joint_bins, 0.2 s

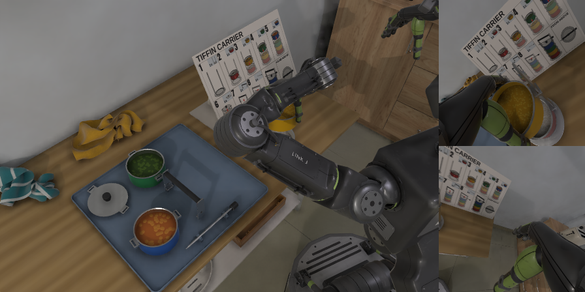R joints 144 39 -83 108 -72 102 -108, 340 -121 352, 0 0 -100, 100 0 0, 96, tips 15 -12 123, 21 106 124, 4 106 125, -13 107 122, -28 104 102. L joints -40 132 66 128 88 -85 94, 407 190 174, 0 0 -100, -94 -33 0, 96, tips 16 14 121, 21 -114 119, 4 -112 123, -12 -108 121, -28 -104 103. Torso joints 230. Base. Camera -247 676 900, 61 -26 -75, -40 -91 -1

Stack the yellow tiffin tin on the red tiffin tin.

128 128 128 128 128 128 128 255 128 128 128 128 128 128 128 128 128 128 128 128 128 128 128 117 127 117 141 107 138 144 255 128 128 128 128 128 128 128 128 128 128 128 128 128 128 128 128 128 128 128
